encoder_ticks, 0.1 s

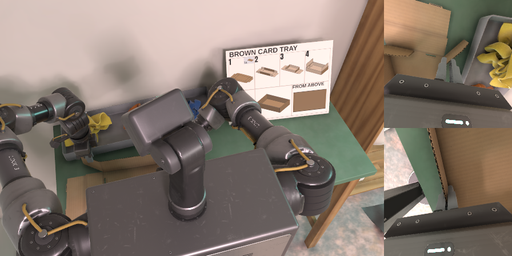R joints 76 -3 -121 104 -48 -26 -75, 335 47 21, 2 25 -97, 100 -8 0, 2. L joints 89 27 -118 85 -62 2 54, 556 250 95, -1 0 -100, 100 -8 -1, 9. Torso joints 874. Base. Camera -244 54 1203, 59 -14 -79, -25 -97 -2
2908,2013,666,3236,1500,1756,1192,2,3064,2351,705,3012,1344,2075,2666,9,874,0,0,2048

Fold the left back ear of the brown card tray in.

2905,2016,665,3235,1507,1753,1184,0,3049,2298,697,2870,1351,2127,2596,10,874,0,0,2048
